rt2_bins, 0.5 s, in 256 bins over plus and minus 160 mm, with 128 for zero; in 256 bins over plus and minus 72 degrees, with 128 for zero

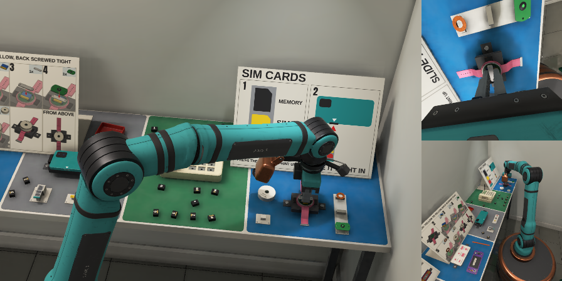R 653 -419 42, 0 0 -100, -91 -41 0, 10. Camera -457 -722 1312, 63 35 -69, 50 -86 2

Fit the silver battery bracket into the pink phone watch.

0 128 128 127 128 128 128 238
